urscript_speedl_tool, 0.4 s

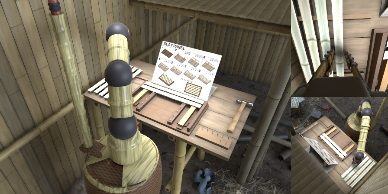R -162 889 1368, 0 100 -1, 84 -1 -54, 37. Base. Camera 1713, -1 61 80, 100 2 0

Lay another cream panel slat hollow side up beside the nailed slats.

speedl(in_tool([0.000, -0.001, 0.015, 0.00, 0.00, 0.00]), a=5)
rq_move(184)
set_base([0.000, 0.000, 0.000])
